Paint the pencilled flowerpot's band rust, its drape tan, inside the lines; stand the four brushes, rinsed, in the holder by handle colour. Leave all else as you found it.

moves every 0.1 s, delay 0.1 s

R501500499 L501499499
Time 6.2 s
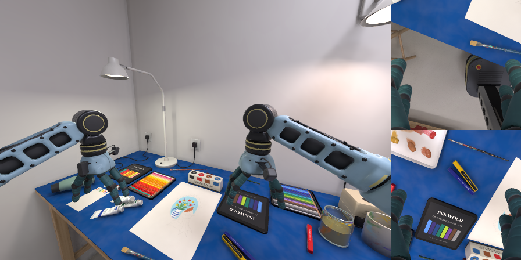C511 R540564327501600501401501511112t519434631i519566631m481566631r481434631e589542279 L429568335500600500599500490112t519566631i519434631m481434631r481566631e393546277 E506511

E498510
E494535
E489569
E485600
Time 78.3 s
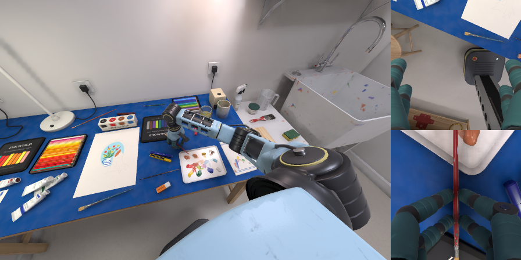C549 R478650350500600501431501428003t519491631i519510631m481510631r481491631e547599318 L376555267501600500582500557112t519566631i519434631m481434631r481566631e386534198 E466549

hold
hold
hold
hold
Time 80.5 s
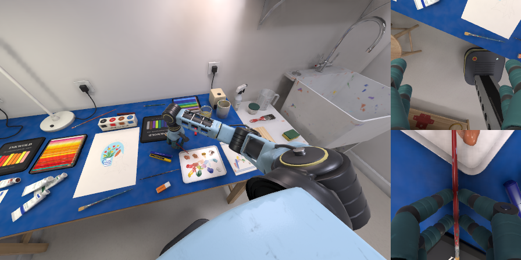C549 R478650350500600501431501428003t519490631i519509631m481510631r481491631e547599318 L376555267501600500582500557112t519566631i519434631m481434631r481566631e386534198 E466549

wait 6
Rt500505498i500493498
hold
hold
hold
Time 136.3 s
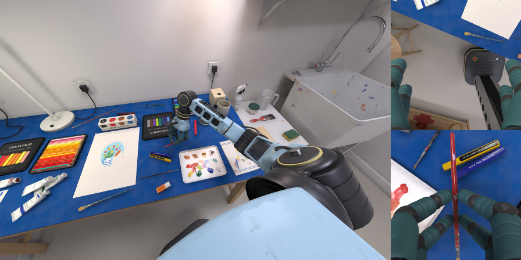C549 R478634344472591469425500567003t519489631i519509631m481510632r481490631e553602315 L376555267501600500582500557112t519566631i519434631m481434631r481566631e386534198 E466549

R499495496496506503500
R499495496496507504500
R499495495496507504500
R500496496496507505500
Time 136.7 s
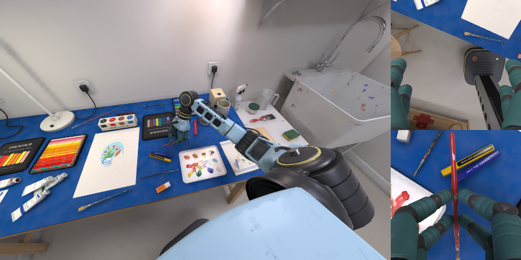C549 R477633343467588467430501572003t519489631i519509631m481510632r481490631e554603314 L376555267501600500582500557112t519566631i519434631m481434631r481566631e386534198 E466549

R500495496496507505500t500503498m500495497r500504498
R501495496496507505500
R501495496496507505500
R500495495496507505500
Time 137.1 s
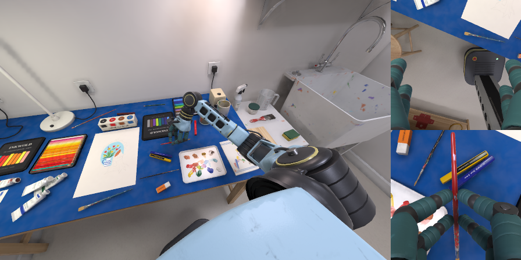C549 R477631342459585466437500577003t519490630i519509631m481510631r481490631e556605312 L376555267501600500582500557112t519566631i519434631m481434631r481566631e386534198 E466549

R500495495496506505500
R500495496496506505500
R499495496497506505500
R499495496497506505500
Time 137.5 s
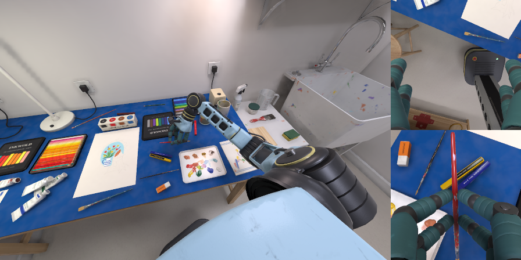C549 R476629340452581466442501582003t519490630i519509631m481510631r481490631e558606309 L376555267501600500582500557112t519566631i519434631m481434631r481566631e386534199 E466549

R499495495497506505500
R500495495497506505500
R500495495497506506500
R501495495497505506500
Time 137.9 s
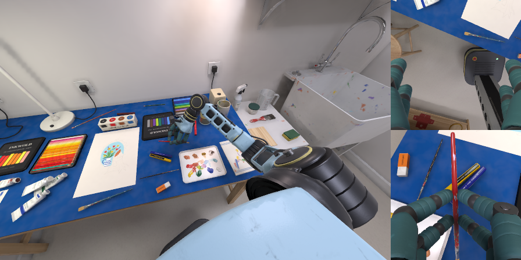C549 R476628339445577467448500586003t519490630i519509631m481510631r481490631e560608307 L376555267501600500582500557112t519566631i519434631m481434631r481566631e386534199 E466549

R501495496497505506500
R501495496497505505500
R501495497497506505500
R501495497497506506500
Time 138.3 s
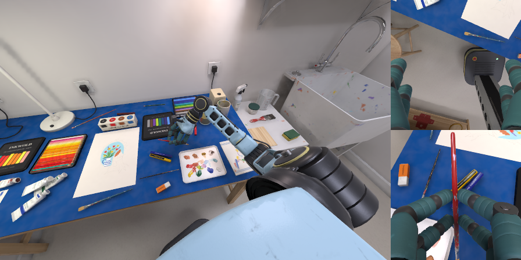C549 R476626338438572468454500589003t519490630i519509631m481510631r481490631e562610304 L376555267501600500582500557112t519566631i519434631m481434631r481566631e386534199 E466549

R502496496497506506500
R502497496497505506500
R503497496497505506500
R503497497498505506500
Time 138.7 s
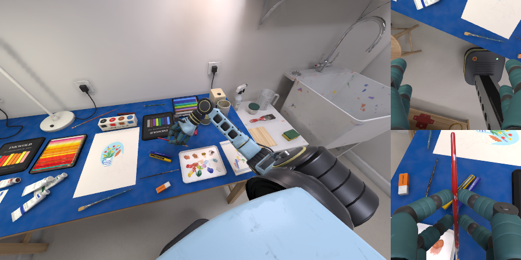C549 R476625337432566470460500592003t519490630i519509631m481510631r481490631e564612300 L376555267501600500582500557112t519566631i519434631m481434631r481566631e386534199 E466549

R503496497498505506500
R503497497498505505500
R503497497498505505500
R503497497498505505500
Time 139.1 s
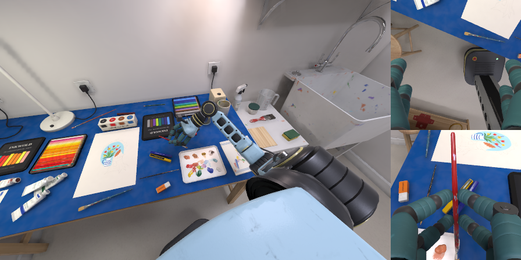C549 R477624336426561472465500594003t519490630i519509631m481510631r481490631e566614296 L376555267501600500582500557112t519566631i519434631m481434631r481566631e386534199 E466549

R502497497499504504500
R501498498499503503500
hold
hold
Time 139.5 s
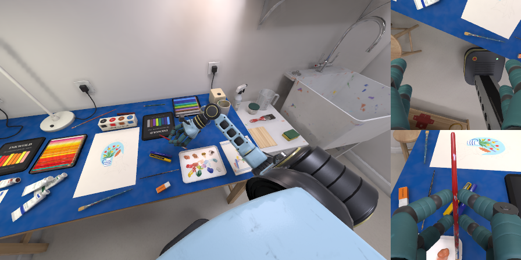C549 R477623336422557475470500595003t519490630i519509631m481510631r481490631e567615293 L376555267501600500582500557112t519566631i519434631m481434631r481566631e385534199 E466549

R501500499500500501500
hold
hold
Ri500495498m500496499
